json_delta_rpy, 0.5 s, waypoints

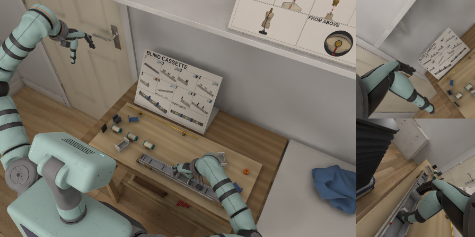R 441 -127 60, 1 1 -100, -2 100 1, 56, tips 13 6 104, 17 74 106, 3 74 105. L 485 310 505, 0 0 -100, -100 0 0, 81, tips 13 10 103, 18 -89 104, 3 -90 105. Base. Camera -36 -375 1128, 54 31 -78, 50 -87 0

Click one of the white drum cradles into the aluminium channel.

{"right": {"position": {"x": -1.1, "y": -0.5, "z": -7.3}, "rotation": {"roll": -0.5, "pitch": 0.5, "yaw": -0.1}, "grip": 0.51, "thumb": {"thumb_x": 1.0, "thumb_y": 32.6, "thumb_z": -7.0}, "index": {"index_x": 0.0, "index_y": -19.4, "index_z": -2.0}, "middle": {"middle_x": 0.3, "middle_y": -13.3, "middle_z": -2.0}}, "left": {"position": {"x": 0.1, "y": 0.0, "z": -0.1}}, "base": {"forward": -0.1, "left": 0.0, "turn_left": 0.0}}
